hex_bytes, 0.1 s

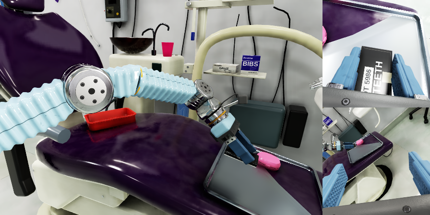R 0 76 -179, 66 24 71, 61 39 -69, 94. L 255 304 521, 65 67 -35, -47 -1 -88, 48. Camera 856, 1 31 95, 100 -2 0

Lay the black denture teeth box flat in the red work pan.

8008008008008008000007A67DB74E85381E7B39CE
